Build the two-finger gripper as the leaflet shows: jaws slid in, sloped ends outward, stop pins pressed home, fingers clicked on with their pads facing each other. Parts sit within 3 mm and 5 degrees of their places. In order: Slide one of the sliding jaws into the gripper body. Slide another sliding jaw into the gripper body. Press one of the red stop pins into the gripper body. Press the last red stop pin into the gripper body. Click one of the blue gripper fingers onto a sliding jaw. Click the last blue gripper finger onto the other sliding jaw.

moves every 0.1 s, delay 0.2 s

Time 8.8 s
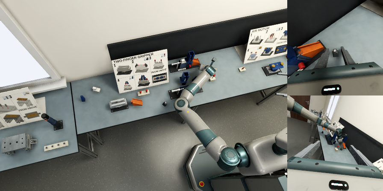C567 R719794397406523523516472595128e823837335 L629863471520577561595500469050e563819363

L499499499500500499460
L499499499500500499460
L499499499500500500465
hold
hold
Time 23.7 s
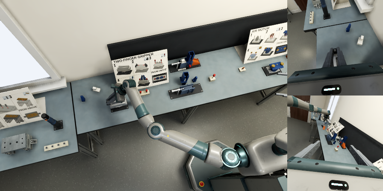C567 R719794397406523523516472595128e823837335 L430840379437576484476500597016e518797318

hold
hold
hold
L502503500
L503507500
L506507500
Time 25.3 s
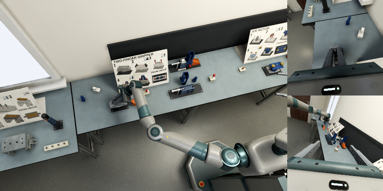C567 R719794396406523523516472595128e823837335 L442847382436575484476500597016e516801314

hold
L501499499500500500519
hold
hold
hold
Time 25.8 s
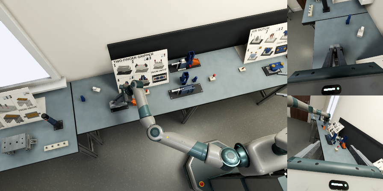C567 R719794396406523523516472595128e823837335 L443847382436575484476500597035e516801314

L501497500
L505489501
L511479502
L520468505500501500500e499485502
L529464508500503500503
L540468514500508501500
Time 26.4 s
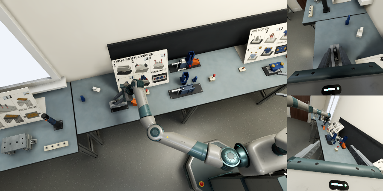C567 R719794396406523523516472595128e823837335 L445843383436575484476500597035e516799313

L548477518500512501500
L553488521499515501500
L555496523499516500500
L556503524499517500500
L557506524500517500503
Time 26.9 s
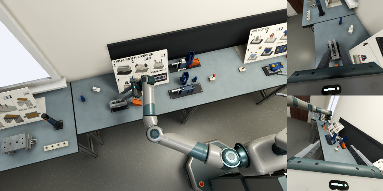C567 R719794396406523523516472595128e823837335 L464832391433574495491500600038e515796311

L557509524500517501500
L555512524500517501500
L549519523500516500500
L539525521500514500500
L523527515500509500500
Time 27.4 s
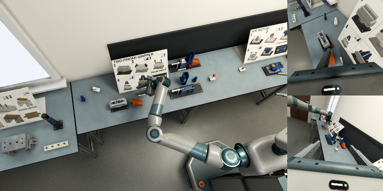C567 R719794396406523523516472595128e823837335 L489836402432573512518500598041e516800312

L509525509500505500500
L500515503
hold
L500500499
hold
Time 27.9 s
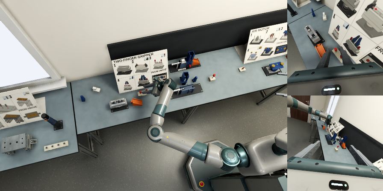C567 R719794396406523523516472595128e823837335 L497846408434573519528500596041e517804313

hold
L495508501
L490518502
L486525503e501506500
L486525503
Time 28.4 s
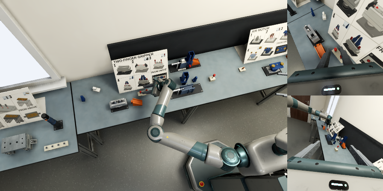C567 R719794396406523523516472595128e823837335 L495848408434573519528500596041e517805313

L488521503
L491517502
L495510501
hold
hold
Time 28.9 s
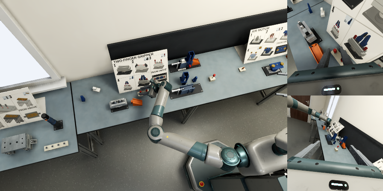C567 R719794396406523523516472595128e823837335 L490858410434573519528500596041e517808313

hold
L500499499501500500460
L500499499
hold
hold
hold
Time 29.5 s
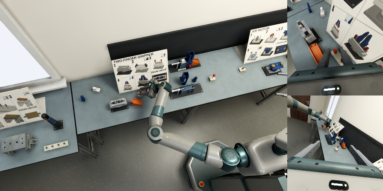C567 R719794396406523523516472595128e823837335 L490858410434573520528500596041e517808313

hold
hold
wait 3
L500487499
L499473498
L493457494500498500500
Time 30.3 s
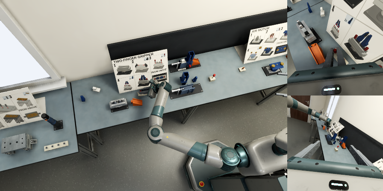C567 R719794396406523523516472595128e823837335 L490858410434573520528500596014e517808313

L485450487500495500500
L473451478500490500500
L462458470500486500500
L454467464500484500500
L451473462500483500500
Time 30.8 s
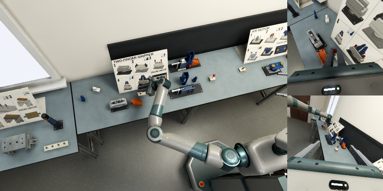C567 R719794396406523523516472595128e823837335 L484839405433573515521499598014e515800311

L452485462500484501500
L455497466500485501500
L466510475500490501500
L478517486e499503498
L490514494e499501498
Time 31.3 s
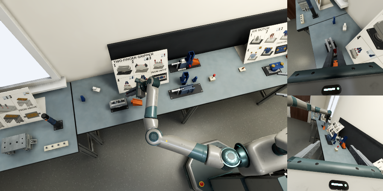C567 R719794396406523523516472595128e823837335 L463832389432573498497499600014e513797306

hold
L500500499500500500500
hold
hold
L501505499
